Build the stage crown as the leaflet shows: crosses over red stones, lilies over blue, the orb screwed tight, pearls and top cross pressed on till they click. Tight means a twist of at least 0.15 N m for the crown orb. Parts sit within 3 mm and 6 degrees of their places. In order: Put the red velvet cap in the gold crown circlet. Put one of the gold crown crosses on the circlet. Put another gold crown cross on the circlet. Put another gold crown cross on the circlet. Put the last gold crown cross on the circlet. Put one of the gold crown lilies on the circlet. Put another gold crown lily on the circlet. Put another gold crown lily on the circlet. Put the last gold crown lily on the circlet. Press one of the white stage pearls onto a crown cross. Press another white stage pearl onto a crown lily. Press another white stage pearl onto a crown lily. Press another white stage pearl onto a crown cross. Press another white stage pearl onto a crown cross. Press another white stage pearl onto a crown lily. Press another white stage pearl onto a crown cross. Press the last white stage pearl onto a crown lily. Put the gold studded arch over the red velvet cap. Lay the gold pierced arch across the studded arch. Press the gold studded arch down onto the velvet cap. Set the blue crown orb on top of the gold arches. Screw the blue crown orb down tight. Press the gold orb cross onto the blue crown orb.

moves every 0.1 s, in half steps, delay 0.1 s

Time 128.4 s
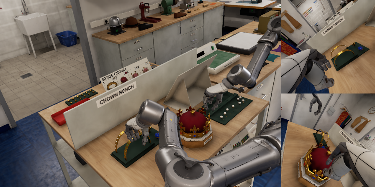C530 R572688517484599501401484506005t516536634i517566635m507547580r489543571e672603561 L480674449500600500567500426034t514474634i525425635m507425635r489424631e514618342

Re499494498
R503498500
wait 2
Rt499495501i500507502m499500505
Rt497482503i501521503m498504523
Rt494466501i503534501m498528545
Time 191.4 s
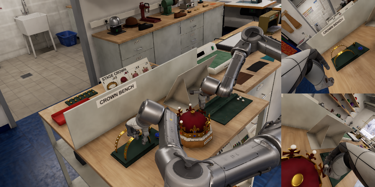C530 R566695533499600505511495599005t516538634i526560636m506559635r489547560e632610549 L480674449500600500567500426016t515472634i517427635m507453580r489456571e514618342

Rt498514495
R503502500t498514495
Rt498514495i497488495
Rt499507498i499494498m500498499
R503500500t500500501i500501500m500499500
Rt500499500m500501500
hold
R504500499t500500499i500501500m500502500
Rt500499500i500501500m500502500
Rt499496500i500505500m500506500
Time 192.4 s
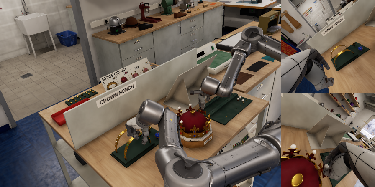C530 R566695533499600505511495599009t516536634i526562636m506560635r489547560e632610549 L480674449500600500567500426016t515472634i517427635m507453580r489456571e514618342

Rt499495500i500509499m500510500r500498505
Ri499506500m500507501r500497507
Rt500499500r500497507
Rt500501500i500499500r500499506
Ri500499500
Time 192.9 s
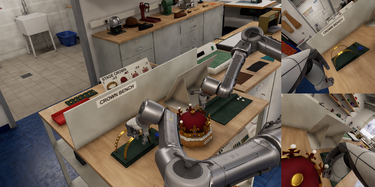C530 R566695533499600505511495599022t515531634i526570636m506569636r489544567e632610549 L480674449500600500567500426016t515472634i517427635m507453580r489456571e514618342

hold
Rr500500501
R503496500
R503478500
R507456502500498500500
R531464518500490500500
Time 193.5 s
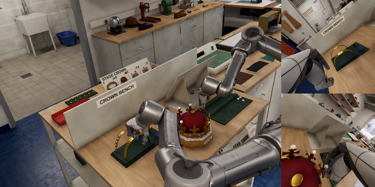C530 R566694533499600505511495599021t516532634i526569636m506569636r489543571e632609549 L480674449500600500567500426016t515472634i517427635m507453580r489456571e514618342

R561486537500478500500e577484534
R581510552497474500500e600496543
R588524556497472500500e611510544
R588530556499472498500e616518540
R588532554499474498500e615522530
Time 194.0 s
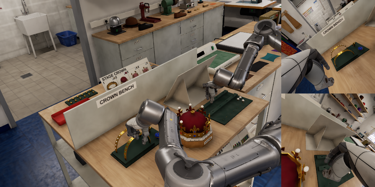C530 R581692544498600504492496600020t516532634i526569636m506569636r489543571e654606558 L480674449500600500567500426016t515472634i517427635m507453580r489456571e514618342

R588532554499474498500e626522524
R588532556500474500500e628522514
R589532558498474501500e628518501
R589532555497472500500
R589532555497472500500
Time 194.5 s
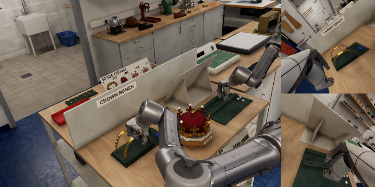C530 R604701559499600503467497594020t516532634i526569636m506569636r489543571e688611563 L480674449500600500567500426016t515472634i517427635m507453580r489456571e514618342

R588532556500474500500
R588532556500474500500e603506470
R586530558497474500500
R586530558497472500500
R588532556498472501500
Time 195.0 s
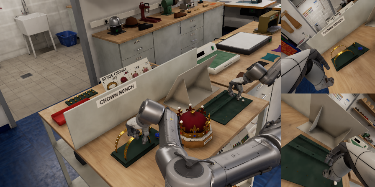C530 R628710575500600501444499583020t516532634i526569636m506569636r489543571e719614556 L480674449500600500567500426016t515472634i517427635m507453580r489456571e514618342

R580534553498476501500
R567536545500478500500
R543538529500484500500
R519534513
R504522502498498501500
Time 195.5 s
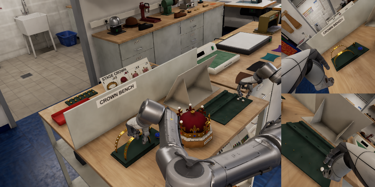C530 R646720587500600500427500568020t516532634i526569636m506569636r489543571e733616550 L480674449500600500567500426016t515472634i517427635m507453580r489456571e514618342

hold
hold
hold
hold
hold
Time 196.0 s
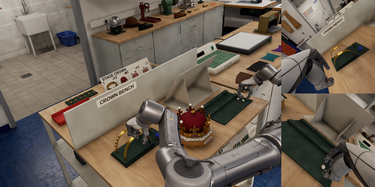C530 R647723588500600500426500567020t516532634i526569636m506569636r489543571e732618550 L480674449500600500567500426016t515472634i517427635m507453580r489456571e514618342

hold
R499498498
hold
hold
R497512500
R494522500
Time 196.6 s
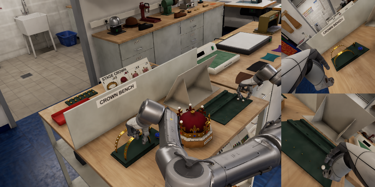C530 R646723588500600500426500567020t516532634i526569636m506569636r489543571e732618551 L480674449500600500567500426016t515472634i517427635m507453580r489456571e514618342

R496524498e482514513
R499518498
hold
hold
hold
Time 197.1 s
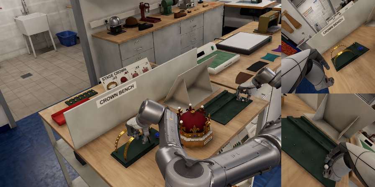C530 R645728588500600500426500567020t516532634i526569636m506569636r489543571e730621553 L480674450500600500567500426016t515472634i517427635m507453580r489456571e514618342

R502500499t501503500i500496500m501496500
Rt501505500i500494500m501494500
Ri500494499m500494499
Rt501504500i500494499m500494499
Rt501504500i500494500m500494500
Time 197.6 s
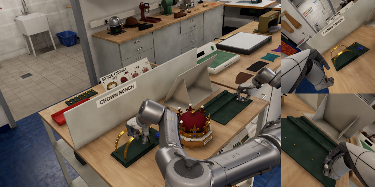C530 R645728588500600500426500567010t516536634i526563635m507563635r489543571e730621553 L480674449500600500567500426016t515472634i517427635m507453580r489456571e514618342

Rt500499500i499500500
Rt500502499i499498499m500500499
Rt501509497i499496498m500498498r500500499
Rt502515496i499493498m499496498r500500497
Rt501515496i499492498m499494498
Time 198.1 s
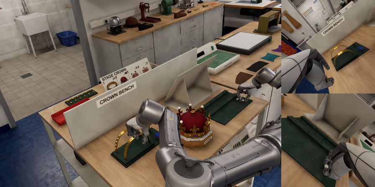C530 R645728588500600500426500567007t516537634i526562635m507560635r489543571e730621553 L480674449500600500567500426016t515472634i517427635m507453580r489456571e514618342

Rt501514496i498492497r500500497
Rt501513496i498491497r500500497
Rt501513496r500500497
Rt501513496i498490497r500500497
Rt501514495i498490496r500501497
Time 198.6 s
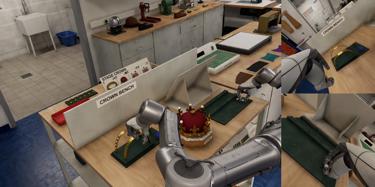C530 R645728588500600500426500567004t517539634i526562636m506558635r489543565e730621553 L480674449500600500567500426016t515472634i517427635m507453580r489456571e514618342

R500486497t501514495r500501497
R500462497t501514495i497490496r500501497
R490440488500504500500t500514495r500501498
R472428471500508500500t500514495r500501499
R454434452503508500500t500514495r500502499
